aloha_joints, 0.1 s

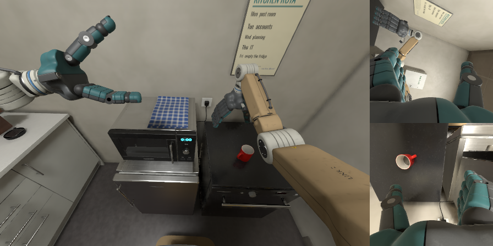R joints 56 16 61 18 -116 -81, 662 -241 323, 0 0 -100, 0 100 0, 156, tips 0 -96 181, 43 93 184, 14 93 184, -14 93 184, -43 93 184. L joints 6 86 123 -2 31 -63, 471 198 672, 42 -91 9, 30 23 93, 156, tips 0 97 180, 43 -93 183, 14 -93 183, -14 -93 183, -43 -93 183. Torso joints 739. Head 2 42. Camera 104 6 794, 74 2 -67, 3 -100 0
[0.111, 1.507, 2.138, -0.033, 0.536, -1.102, 1.00, 0.000, 0.097, 0.180, 0.043, -0.093, 0.183, 0.014, -0.093, 0.183, -0.014, -0.093, 0.183, -0.043, -0.093, 0.183, 0.984, 0.279, 1.063, 0.320, -2.017, -1.410, 1.00, 0.000, -0.096, 0.181, 0.043, 0.093, 0.184, 0.014, 0.093, 0.184, -0.014, 0.093, 0.184, -0.043, 0.093, 0.184, 0.739, 0.033, 0.732]

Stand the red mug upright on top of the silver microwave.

[0.053, 1.361, 2.126, 0.117, 0.346, -1.141, 1.00, 0.000, 0.097, 0.180, 0.043, -0.093, 0.183, 0.014, -0.093, 0.183, -0.014, -0.093, 0.183, -0.043, -0.093, 0.183, 0.985, 0.279, 1.063, 0.320, -2.018, -1.410, 1.00, 0.000, -0.096, 0.181, 0.043, 0.093, 0.184, 0.014, 0.093, 0.184, -0.014, 0.093, 0.184, -0.043, 0.093, 0.184, 0.739, 0.033, 0.732]
